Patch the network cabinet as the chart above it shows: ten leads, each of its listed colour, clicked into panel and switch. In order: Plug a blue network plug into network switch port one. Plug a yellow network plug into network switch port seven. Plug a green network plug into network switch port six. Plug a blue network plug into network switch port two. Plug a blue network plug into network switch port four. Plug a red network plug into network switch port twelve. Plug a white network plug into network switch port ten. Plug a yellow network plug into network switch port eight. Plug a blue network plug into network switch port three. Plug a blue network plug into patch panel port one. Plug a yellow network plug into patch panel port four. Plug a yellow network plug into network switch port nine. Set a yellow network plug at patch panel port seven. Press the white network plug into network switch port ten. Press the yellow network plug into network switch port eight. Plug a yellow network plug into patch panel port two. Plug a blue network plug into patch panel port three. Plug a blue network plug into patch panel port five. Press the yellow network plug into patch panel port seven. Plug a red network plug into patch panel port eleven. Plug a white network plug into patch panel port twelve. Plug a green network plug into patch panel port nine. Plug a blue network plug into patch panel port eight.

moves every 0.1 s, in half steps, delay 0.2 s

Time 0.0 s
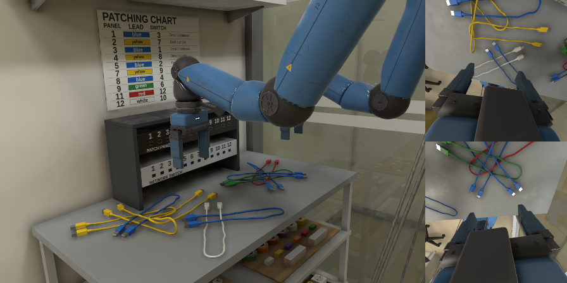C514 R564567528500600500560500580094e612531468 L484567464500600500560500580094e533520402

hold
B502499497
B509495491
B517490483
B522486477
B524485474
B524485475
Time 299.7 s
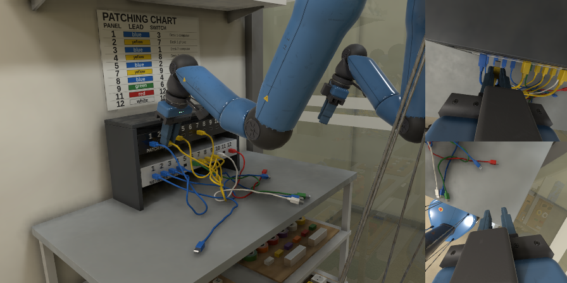C514 R592557539467592521515483597024e628546461 L463561494472592528569500572014e527535419

L487498512
L485500512
L486500514
L486500514
L486500514
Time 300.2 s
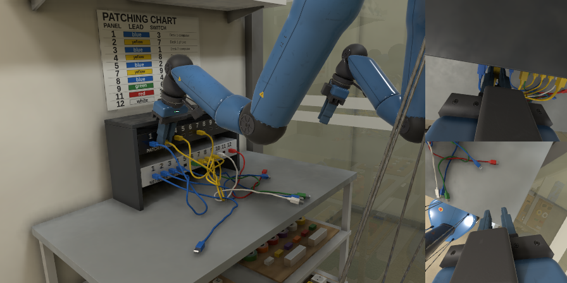C514 R593557539467592521515483597024e628546461 L461561497472592527569500573014e524533422

L491500509
L500500502
L505500495
L507498495
hold
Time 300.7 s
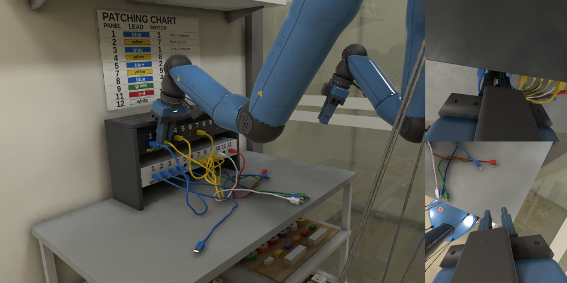C514 R592557539467592521515483597024e628546461 L460561497471592527569500573014e524533422

hold
hold
L505498495500500500515
L507498495500500498510
hold
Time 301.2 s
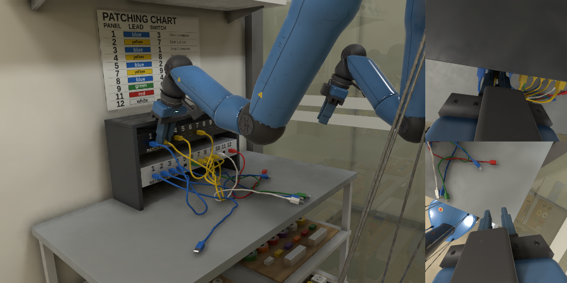C514 R592557539467592521515483597024e628546461 L460561497471591528569500573014e525533421

hold
hold
L504498498
L505490495
L511470489500498500500
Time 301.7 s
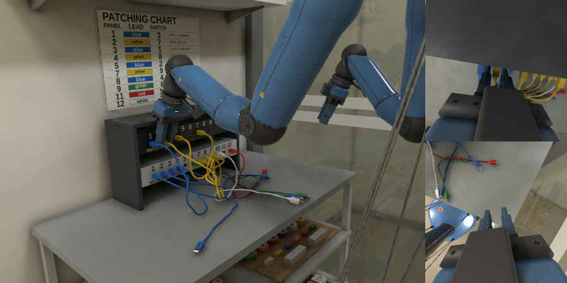C514 R592557539467592521515483597024e628546461 L462561496471592528569499573024e525533421

L525454473504484503500
L542452451511462507500
L549458438518450512500
L547468440526446515500
L542478445530444515500
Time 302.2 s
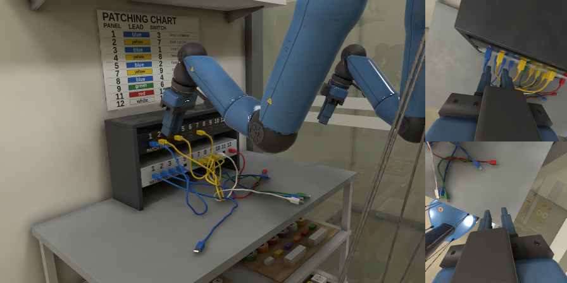C514 R592557539467592521515483597024e628546461 L470550487460588527550496587024e533538414

L538482447531444510500
L536484447531444506500
L536488447531446504500
L536492447531446502500
L534496448530448498500
